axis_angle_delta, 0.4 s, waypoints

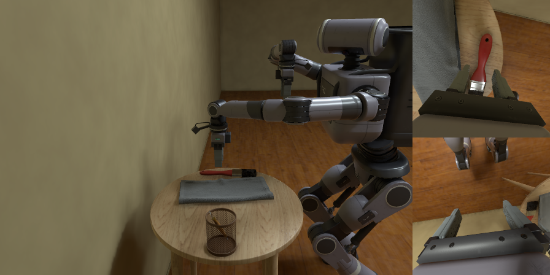R 311 -33 968, 0 0 -100, 0 100 0, 94. L 586 240 781, 0 1 -100, 0 -100 -1, 52. Camera 493 1407 1312, 11 -93 -35, -99 -11 -3

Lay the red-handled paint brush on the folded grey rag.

right position: 0.0 0.0 0.0
left position: 1.3 0.1 -4.4; rotation: 0.41 -0.09 -0.91 1.5
